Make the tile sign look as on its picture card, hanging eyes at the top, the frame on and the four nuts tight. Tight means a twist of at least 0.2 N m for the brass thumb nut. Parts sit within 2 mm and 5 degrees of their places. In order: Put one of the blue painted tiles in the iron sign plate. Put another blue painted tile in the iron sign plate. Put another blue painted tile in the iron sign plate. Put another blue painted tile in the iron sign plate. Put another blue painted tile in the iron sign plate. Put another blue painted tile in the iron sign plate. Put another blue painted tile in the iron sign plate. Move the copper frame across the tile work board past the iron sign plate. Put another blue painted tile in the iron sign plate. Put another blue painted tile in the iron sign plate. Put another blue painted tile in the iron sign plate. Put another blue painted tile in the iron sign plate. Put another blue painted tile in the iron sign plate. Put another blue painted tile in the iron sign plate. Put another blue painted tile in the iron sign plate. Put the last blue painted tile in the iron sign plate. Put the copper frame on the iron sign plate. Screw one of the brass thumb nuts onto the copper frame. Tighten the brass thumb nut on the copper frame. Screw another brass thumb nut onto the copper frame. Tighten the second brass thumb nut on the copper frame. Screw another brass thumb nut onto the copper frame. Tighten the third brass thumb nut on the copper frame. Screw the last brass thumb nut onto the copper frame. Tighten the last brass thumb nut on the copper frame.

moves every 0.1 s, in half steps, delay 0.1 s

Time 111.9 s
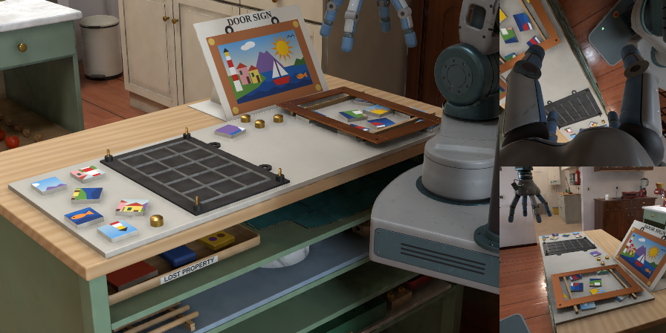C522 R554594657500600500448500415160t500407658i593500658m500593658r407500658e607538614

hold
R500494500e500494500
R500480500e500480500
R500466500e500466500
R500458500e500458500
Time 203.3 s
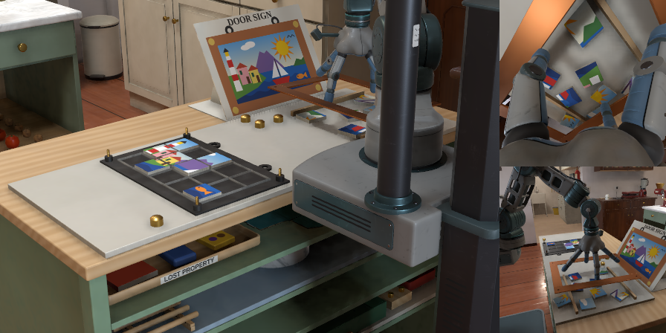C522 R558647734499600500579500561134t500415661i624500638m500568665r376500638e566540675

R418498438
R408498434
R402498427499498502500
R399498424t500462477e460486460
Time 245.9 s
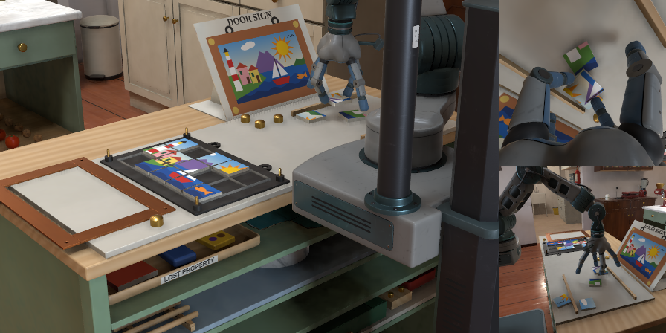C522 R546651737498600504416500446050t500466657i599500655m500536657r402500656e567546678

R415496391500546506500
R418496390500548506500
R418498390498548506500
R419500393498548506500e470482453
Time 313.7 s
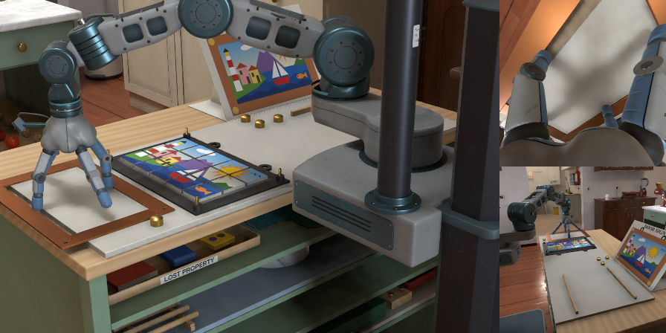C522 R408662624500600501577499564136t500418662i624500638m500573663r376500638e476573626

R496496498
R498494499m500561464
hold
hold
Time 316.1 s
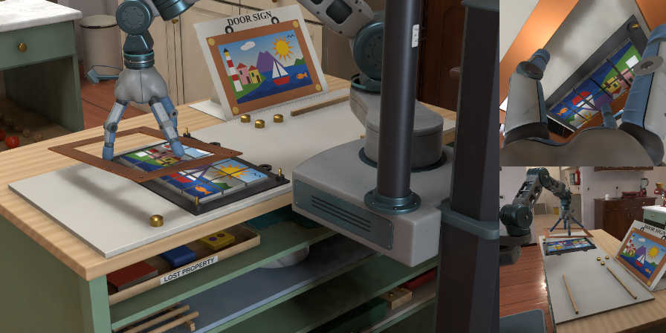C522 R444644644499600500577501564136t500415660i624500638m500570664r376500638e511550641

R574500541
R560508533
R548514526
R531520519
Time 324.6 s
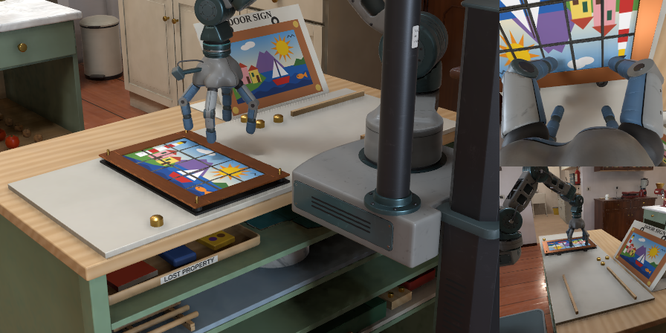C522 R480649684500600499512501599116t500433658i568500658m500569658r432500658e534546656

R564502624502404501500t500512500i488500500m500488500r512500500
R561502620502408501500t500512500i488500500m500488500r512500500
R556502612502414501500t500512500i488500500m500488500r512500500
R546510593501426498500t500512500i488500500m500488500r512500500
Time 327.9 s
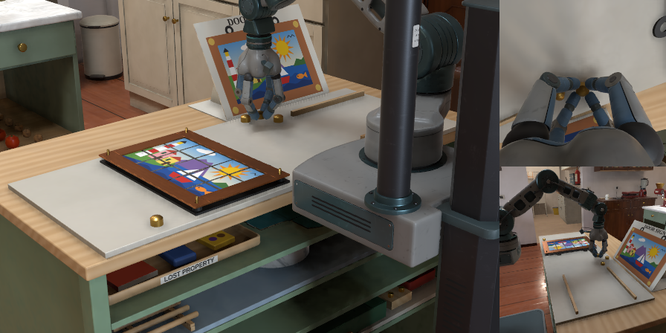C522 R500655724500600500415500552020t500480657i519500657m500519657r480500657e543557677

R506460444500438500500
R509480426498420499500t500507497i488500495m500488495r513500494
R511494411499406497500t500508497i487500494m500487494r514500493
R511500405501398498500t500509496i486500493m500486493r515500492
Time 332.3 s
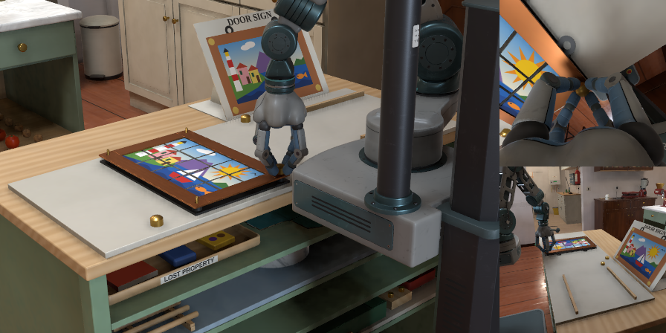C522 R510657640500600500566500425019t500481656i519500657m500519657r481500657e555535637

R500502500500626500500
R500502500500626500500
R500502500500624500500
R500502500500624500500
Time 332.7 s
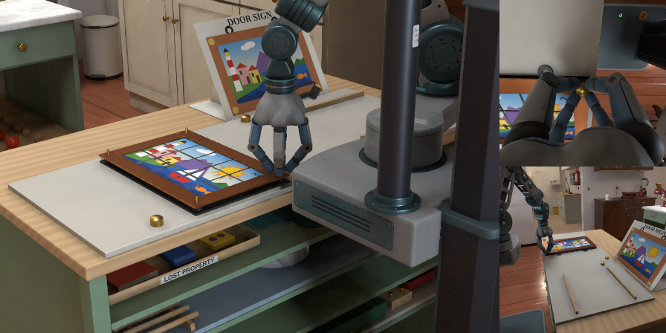C522 R510657640500600500481500402019t500481656i519500657m500519657r481500657e556536636

R500502500500624500500
R500502500498626499500
R500502500498626499500
R500502500500624500500e497498503
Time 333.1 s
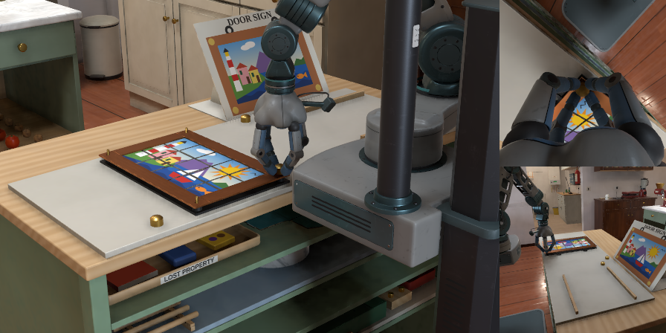C522 R510657640500600500412500453019t500481656i519500657m500519657r481500657e557537635

R500502500500624500500
R500502500500624500500
R500502500500624500500
R500502500500624500500
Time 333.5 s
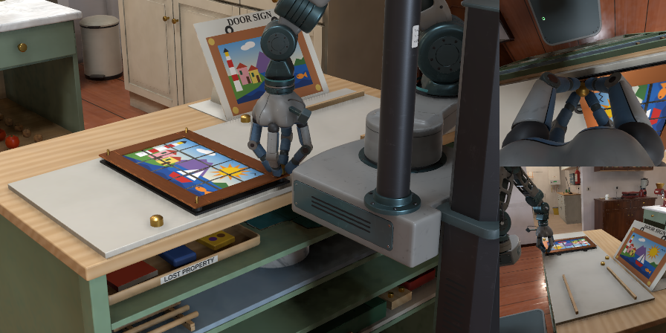C522 R510657640500600500408500540019t500481656i519500657m500519657r481500657e557537635

R500502500500624500500e497498501
R500502500499624502500
R500502500499624502500
R500500500500626500500e499500502
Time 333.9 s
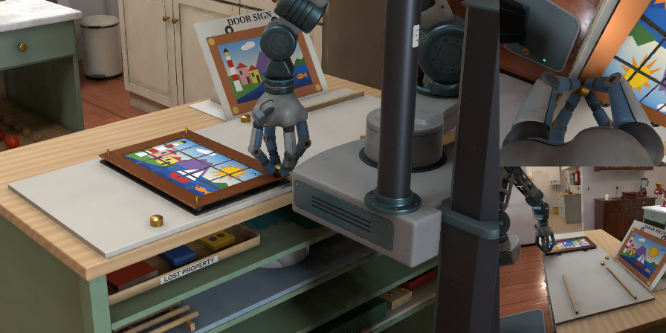C522 R510657640500600500474500597019t500481656i519500657m500519657r481500657e556537635

R500502500500626500500
R500502500500624500500
R500500500499624502500
R500500500500624500500
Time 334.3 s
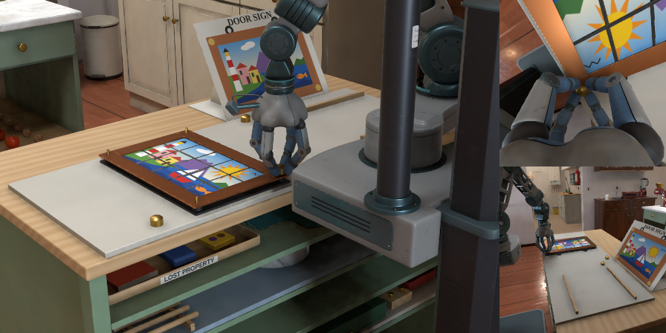C522 R510657640500600500560500580019t500481656i519500657m500519657r481500657e557537635

R500500500500614500500
R500500500500572500500
R500500500500528500500
hold
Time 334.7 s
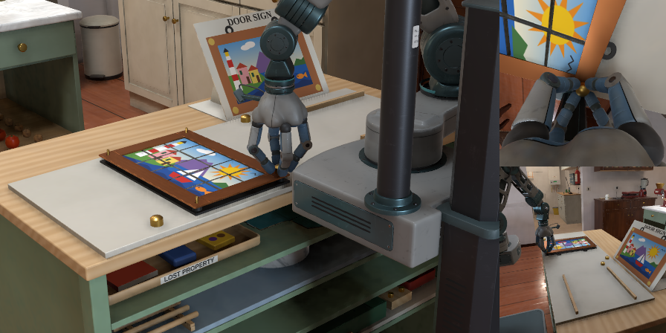C522 R510657640500600500598500518019t500481656i519500657m500519657r481500657e558538634

hold
Rt500506498i489500495m500489495r511500495
R500502500500492500500t500502499i496500498m500496498r504500498
R500502500500454500500t500499500i501500500m500501500r499500500
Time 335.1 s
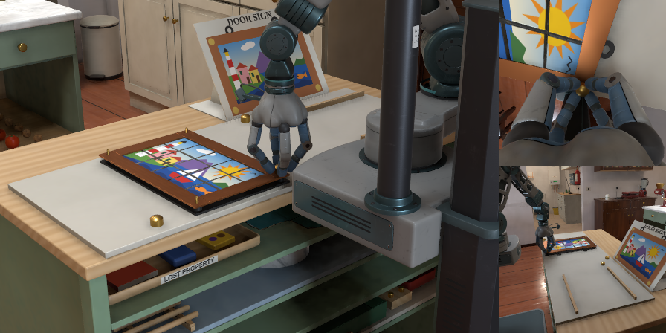C522 R510657640500600500599500516019t500480657i519500657m500519657r481500657e557538634

R500502500500412500500t500497500i503500500m500503500r497500500
R500502500500386500500t500496500i504500500m500504500r496500500
R500502500500376500500
R500500500500376500500t500499500m500503500
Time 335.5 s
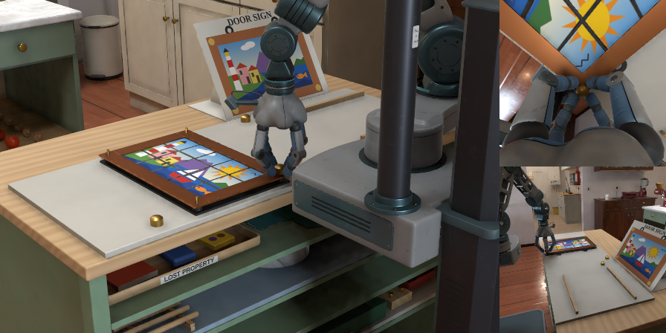C522 R510657640500600500569500572026t500477657i523500657m500523657r477500657e556537635

R500500500500376500500t500499500i502500500r498500500
R500498500500376500500t500498500i502500500m500502500r498500500
R500500500500376500500e497498501
R500500500500376500500t500498501
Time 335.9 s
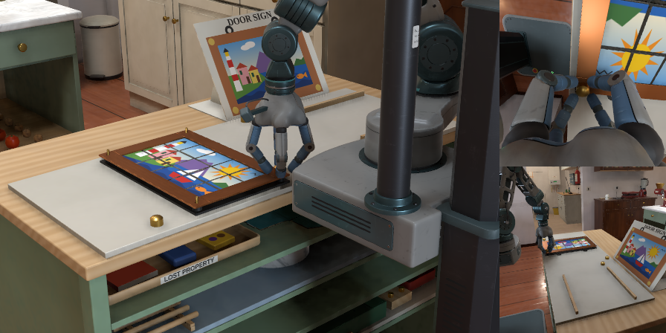C522 R510657640500600500487500599031t500475657i525500657m500525657r475500657e555535636

R500500500500376500500i501500501
R500500500501376498500
R500500500501376498500
R500500500500376500500
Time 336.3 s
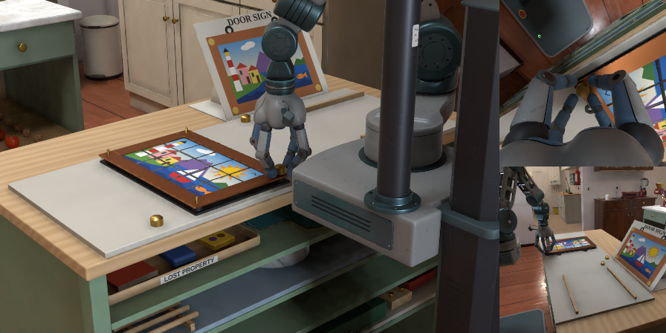C522 R510657640500600500414500551033t500473658i526500658m500526657r474500657e554535637

R500500500500376500500
R500500500500376500500e497500501
R500500500501376498500
R500500500500376500500
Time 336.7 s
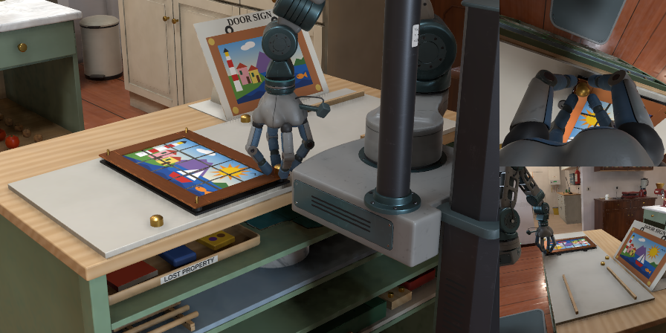C522 R510657640500600500406500465033t500473658i526500658m500526657r474500657e553534638

R497500501500376500500
R500500500500376500500e503504497
R501500498502376501500
R503500499502376501500
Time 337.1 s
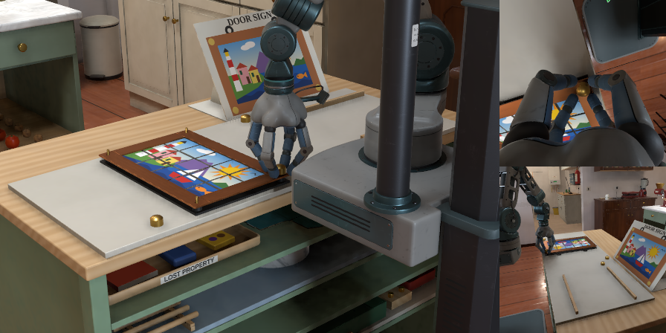C522 R510657640500600500469500405033t500473658i526500658m500526657r474500657e552534638

R499500502500376500500e502500501
R499500502500376500500
R503500499500378500500
R498500499500380500500e498500499
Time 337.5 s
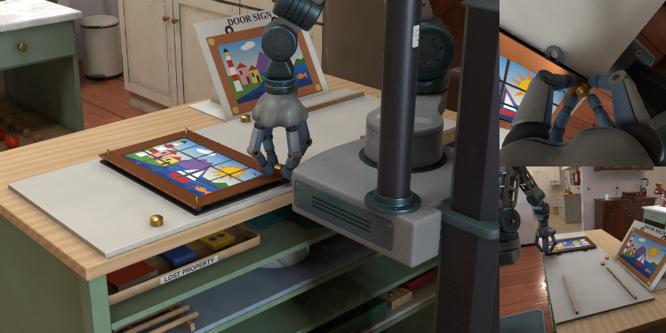C522 R510657640500600500555500417033t500473658i526500658m500526657r474500657e552534638

R498500499500390500500
R503500499500430500500
hold
R499500502
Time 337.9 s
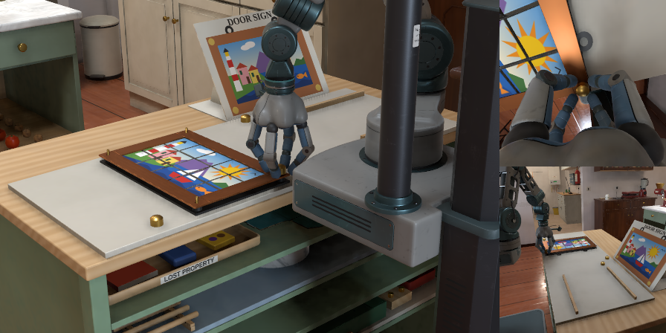C522 R510657640500600500594500466033t500474658i526500658m500526657r474500657e552534638

hold
hold
Rt500505500i494500500m500496501r504500501
hold
Rt500505500i494500499m500496500r504500500
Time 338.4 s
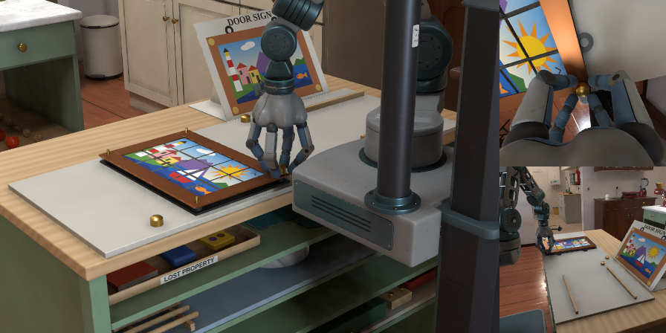C522 R510657640500600500594500465031t500475658i525500658m500525657r475500657e552533638

R500500500500508500500
R500500500500544500500t500505498i492500497m500492497r508500497
R500498500500586500500t500507497i488500495m500488495r512500495
R501498498500612500500t500505497i490500496m500491496r509500496
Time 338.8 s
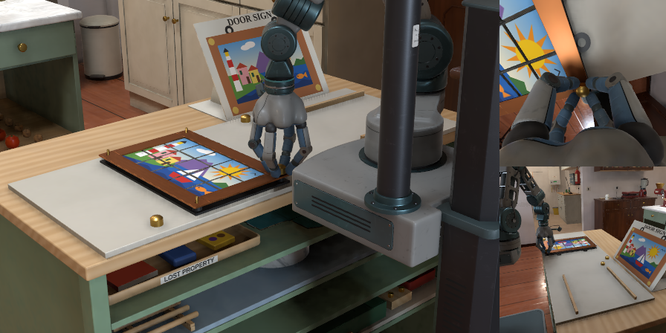C522 R510657640500600500589500454022t500480657i520500657m500521657r479500657e552534638

R500498500500620500500t500505498m500491496r509500496
R500498500500624500500t500506497i489500495m500490495r510500495e510506496
R500498500500624500500t500507497i487500494m500488495r512500495
R500498500500624500500i486500493m500487494r513500494
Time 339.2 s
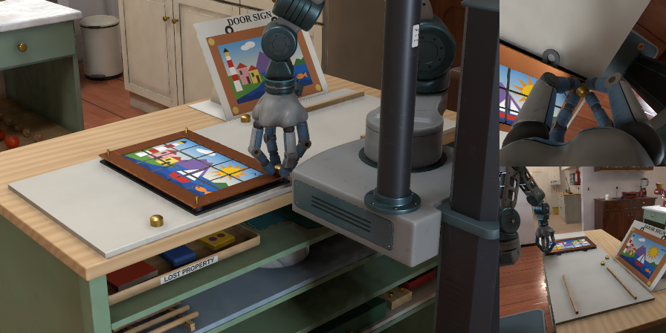C522 R510657640500600500525500403020t500481657i519500657m500520657r480500657e553534638

R500498500500624500500t500508496
R500498500500624500500
R500498500500624500500t500507497m500488494e509506493
R500498500500624500500
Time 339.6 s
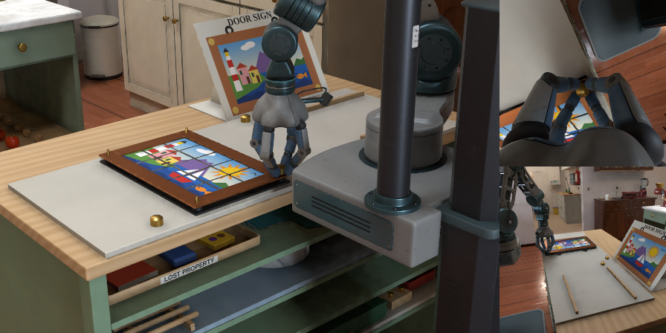C522 R510657640500600500440500420019t500481656i519500657m500520657r480500657e554535637

R500498500500626500500
R500498500500624500500
R500498500500624500500
R500498500500624500500e509506493
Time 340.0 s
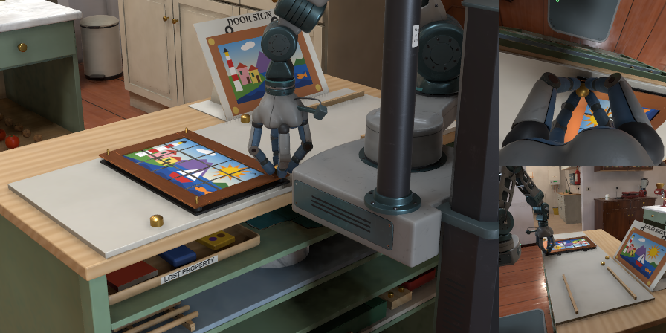C522 R510658640500600500400500498019t500481657i519500657m500519657r480500657e555536636

R500498500500624500500
R500498500499624502500
R500498500499624502500
R502498501500624500500t500506497i488500494r512500494e498496504
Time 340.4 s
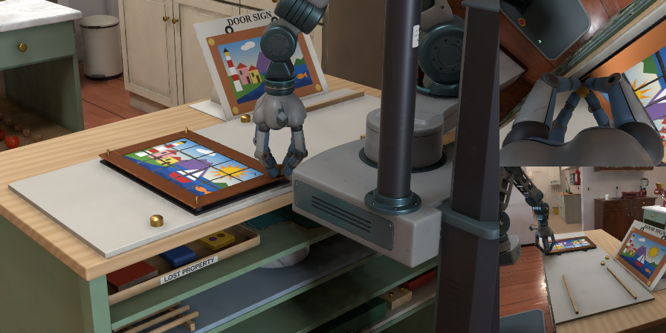C522 R510658640500600500436500577019t500481657i519500657m500520657r480500657e556537635

R500498500500624500500
R500498500500624500500
R502498501500626500500e502498501
R502498501500624500500t500507497i487500493r513500494
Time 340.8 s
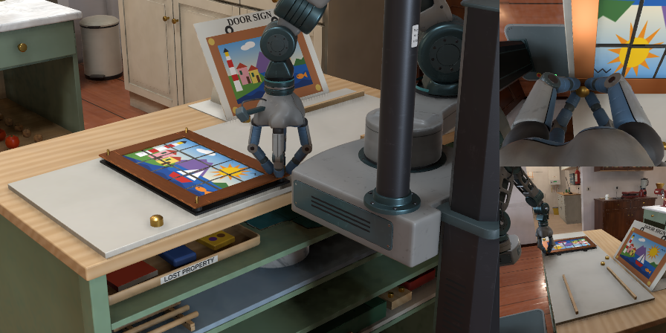C522 R510658640500600500520500598020t500481657i519500657m500519657r480500657e556537635

R500498500500624500500
R500498500500620500500
R500498500500608500500
R501498498500568500500
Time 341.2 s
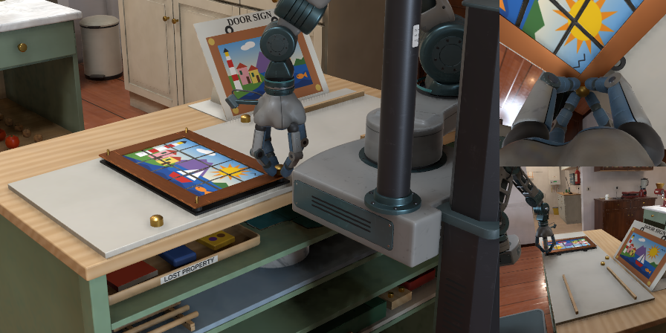C522 R510658640500600500589500546019t500481657i519500657m500519657r480500657e556538635

hold
Rt500506498i488499495m500489495r511499495
R500498500t500507497i487499494m500488494r513499494
Rm500487494
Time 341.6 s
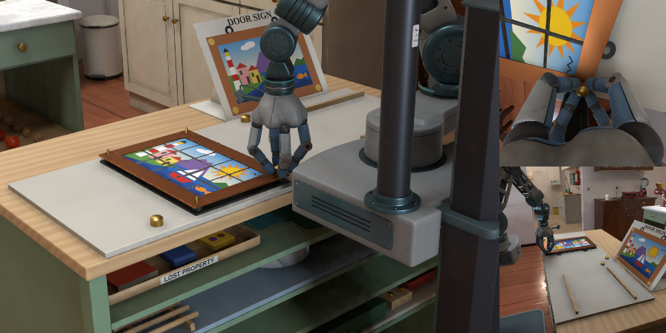C522 R510658640500600500598500518020t500481657i519500657m500519657r480500657e557538634

Rt500503498i493500497m500494497r507500497
Rt500500499i500500499m500501500r500500499
R501498498500476500500t500498500i502500500m500502500r498500500
R501498498500432500500t500496500i504500500m500504500r496500500
R500498500500398500500t500496500i504500500m500504500r496500500
R500500500500382500500
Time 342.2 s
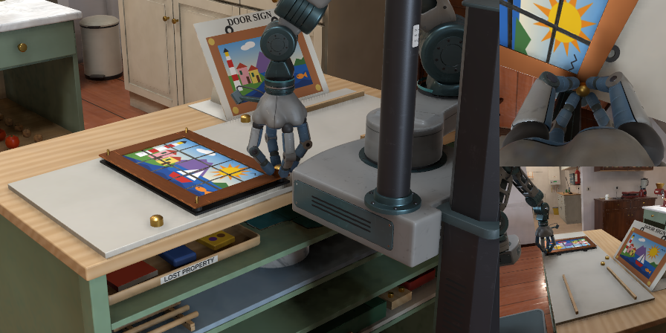C522 R510657640500600500592500539024t500478657i522500657m500522657r478500657e557537635

R500500500500378500500i502500500r498500500e498496504
R502500501500376500500t500499500i502500500m500501500r498500500
R502500501500376500500t500499501m500501500
R499500502500376500500t500499501
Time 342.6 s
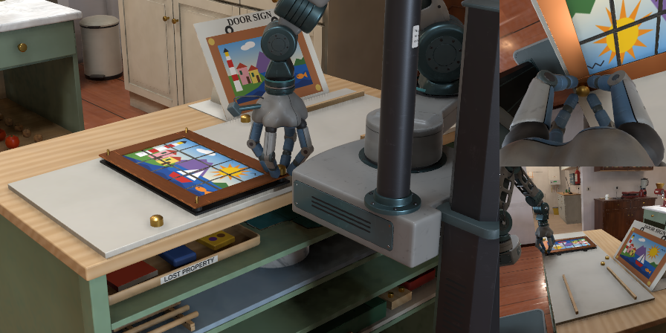C522 R510657640500600500530500595030t500475657i525500657m500525657r475500657e556536636

R499500502500376500500m500501500
R500500500500376500500t500499500
R500500500501376498500
R500500500501376498500e496500500
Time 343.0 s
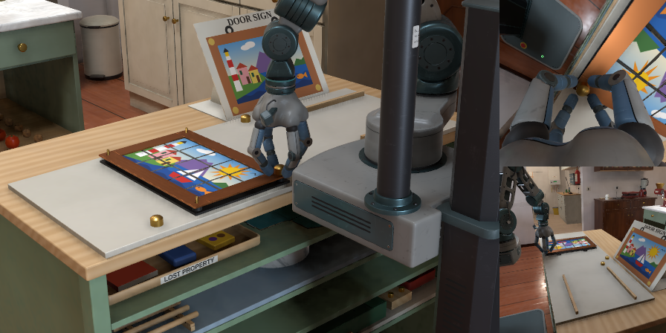C522 R510657640500600500444500583033t500474658i526500657m500526657r474500657e554535637

R500500500500376500500
R500500500500376500500
R498500499500376500500
R498500499500376500500
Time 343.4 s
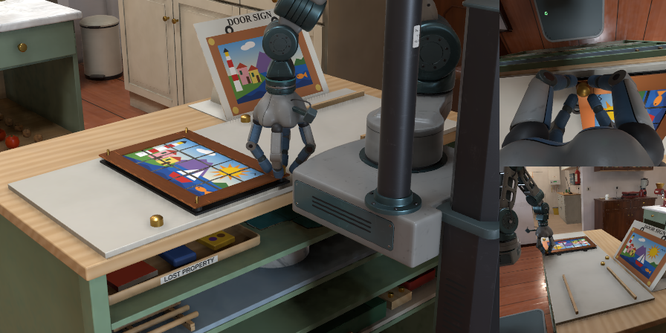C522 R510657640500600500400500508033t500474657i526500657m500526657r474500657e553534638

R502500501500376500500
R502500501500376500500
R500500500500376500500e503504497
R500500500502376501500
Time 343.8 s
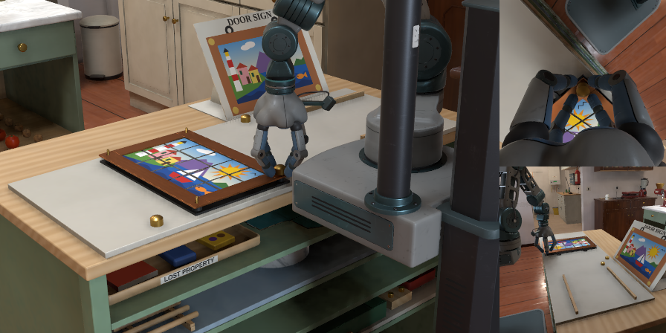C522 R510657640500600499432500427033t500474657i526500657m500526657r474500657e552533639

R501498498502376501500
R498500499500376500500
R500500500500378500500e505504498
R502500501500376500500
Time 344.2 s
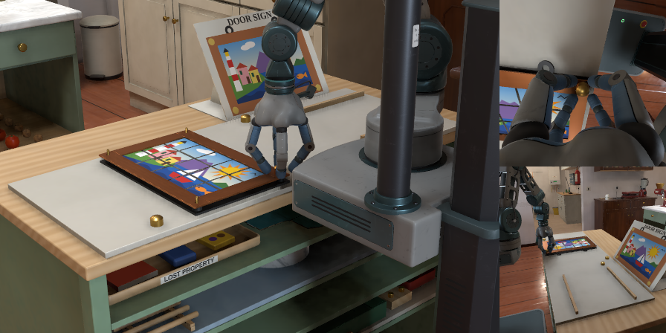C522 R510657640500600500515500401033t500474657i526500657m500526657r474500657e552533638

R503500499502378501500
R497500501500382500500
R497500501500412500500
R500500500500456500500
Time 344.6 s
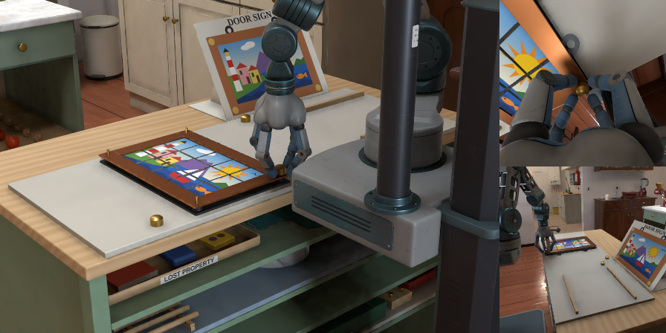C522 R510657640500600500586500448033t500474657i526500657m500526657r474500657e552533638

hold
hold
hold
Rt500505500i496500500m500495500r504500500
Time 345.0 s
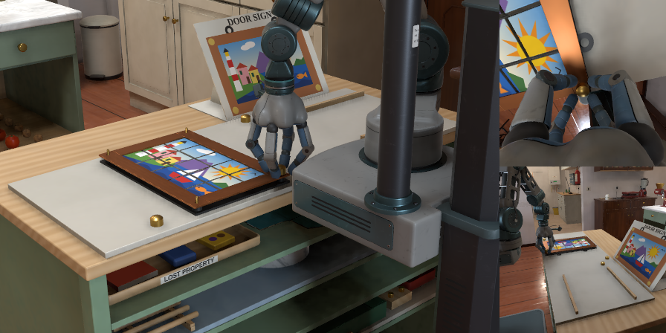C522 R510657640500600500594500466033t500474657i526500657m500526657r474500657e551533639

hold
Rt500505500i496500500m500495500r504500500
R500500500500508500500t500504500i496500500m500496500r504500500
R500500500500544500500t500502499i497500499m500497499r503500499
